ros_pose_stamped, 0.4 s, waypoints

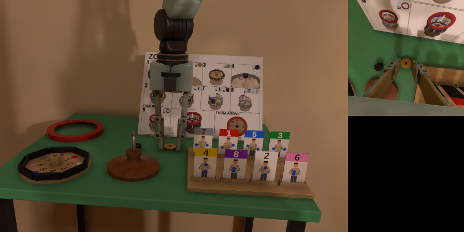R 785 476 27, 0 0 -100, 0 -100 0, 39. Camera -74 413 377, 95 6 -30, 7 -100 3
pose: {position: {x: 0.7850, y: 0.4765, z: 0.0270}, orientation: {x: 1.000, y: -0.001, z: 0.000, w: 0.002}}
gripper: {position: 0.0386}

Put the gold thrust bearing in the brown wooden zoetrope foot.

pose: {position: {x: 0.7834, y: 0.4780, z: 0.0440}, orientation: {x: 1.000, y: -0.001, z: 0.000, w: 0.002}}
gripper: {position: 0.0339}
